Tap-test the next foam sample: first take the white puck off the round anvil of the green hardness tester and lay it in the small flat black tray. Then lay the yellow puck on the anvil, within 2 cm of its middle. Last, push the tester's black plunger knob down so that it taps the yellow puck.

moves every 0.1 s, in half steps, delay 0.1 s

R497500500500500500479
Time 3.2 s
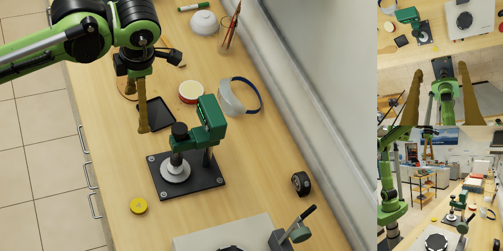C553 R496732435500600500532500405096e361704399

R497504503501500499500
R499516507501500496500
R500540514501502493500
R504566524503502489500
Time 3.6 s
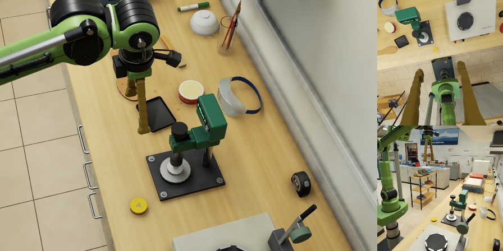C553 R496736437502600501531500405084e359704399

R506586531504502484500
R505594535504504482500
R507598538504504482500
R509600540504504482500
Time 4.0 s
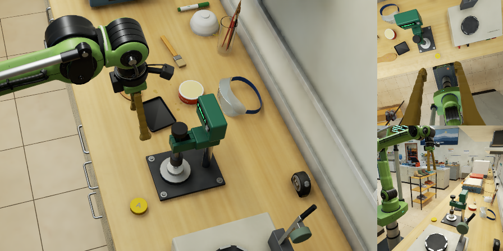C553 R498756444514599503529499404075e351705396

R507600538507504482500
R505600538507504482500
R507600538504504482500
R507600538504504482500
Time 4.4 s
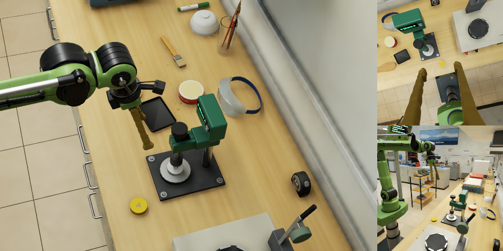C553 R500778452527596505526498403075e347705394

R507598538506502483500
R506598537506502483500
R509598540506504483500
R507598538505504480500
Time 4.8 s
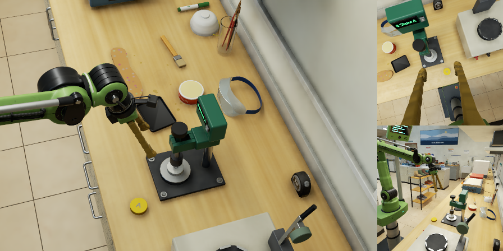C553 R502800461539592508523498403075e349705393

R509598537505502480500
R512600537506502483500
R512598537504504484500
R514598537506504483500
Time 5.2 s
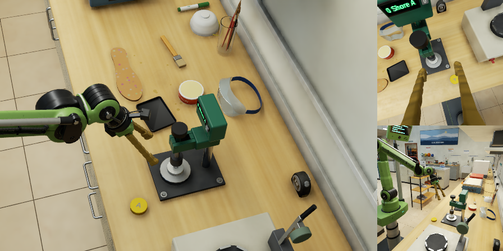C553 R505821468551585509521499402075e359704398

R513598535506504483500
R513598535506504483500
R516594535504502484500
R514588534503502486500
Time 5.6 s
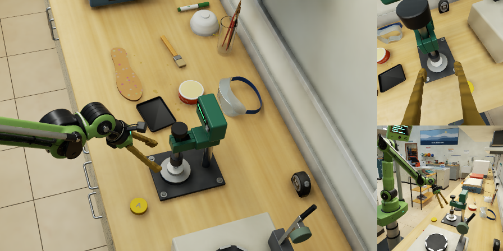C553 R509842476562577511518500402075e376705409

R512570525503502489500
R506546517501502493500
R501522507
hold
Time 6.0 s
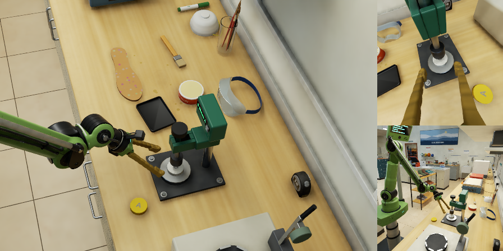C553 R511853480567573511517500401075e387708417

R497498500501500501500
hold
hold
R504500501
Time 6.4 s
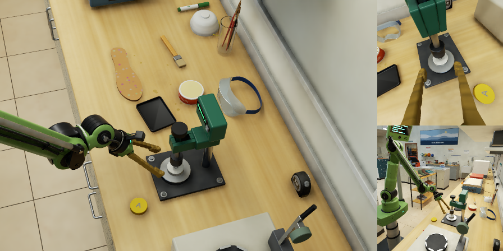C553 R511854480567573511517500401075e388708418

R511504500
R524512501
R537518502
R545522505
